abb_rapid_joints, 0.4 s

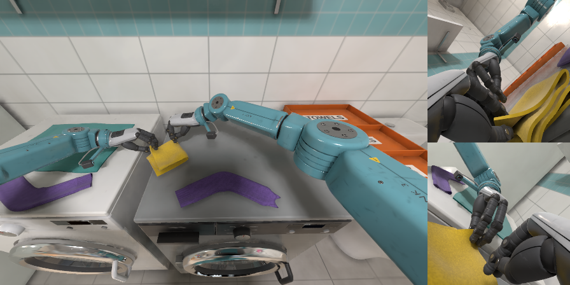R joints 101 0 -92 48 -43 40 123, 630 148 56, 6 40 -91, 15 90 41, 0, tips 15 59 117, 21 42 122, 6 49 124. L joints 91 55 -93 69 -6 59 78, 605 228 33, 17 -65 -74, -19 72 -67, 2, tips 15 -38 124, 21 -55 125, 4 -55 125. Torso joints 184. Base. Head 0 40. Camera 208 0 395, 76 0 -65, 0 -100 0
T_ROB_R: MoveAbsJ [100.7,0.2,-92.2,47.8,-43.3,40.1,122.5], vmax, fine, tool0;
T_ROB_R: g_MoveTo 0.0;
T_ROB_R: Set_thumb [15.5,59.2,117.3];
T_ROB_R: Set_index [21.0,41.8,121.8];
T_ROB_R: Set_middle [6.1,49.4,124.4];
T_ROB_L: MoveAbsJ [90.8,55.0,-92.7,68.8,-6.0,58.9,78.4], vmax, fine, tool0;
T_ROB_L: g_MoveTo 1.6;
T_ROB_L: Set_thumb [14.8,-38.3,123.8];
T_ROB_L: Set_index [21.1,-55.1,124.9];
T_ROB_L: Set_middle [4.2,-54.6,125.3];
Set_torso [184.0];
Set_base [0.0,0.0,0.0];
Set_head [0.0,40.2];

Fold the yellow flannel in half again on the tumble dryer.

T_ROB_R: Set_thumb [18.4,72.2,109.3];
T_ROB_R: Set_index [19.0,30.6,115.7];
T_ROB_R: Set_middle [5.3,39.6,119.0];
T_ROB_L: MoveAbsJ [90.7,55.7,-92.6,69.0,-6.1,59.5,78.3], vmax, fine, tool0;
T_ROB_L: g_MoveTo 0.0;
T_ROB_L: Set_thumb [15.9,-46.1,121.6];
T_ROB_L: Set_index [20.6,-50.9,123.0];
T_ROB_L: Set_middle [4.3,-50.5,124.3];
Set_base [0.0,-0.1,0.0];
Set_head [0.1,40.1];
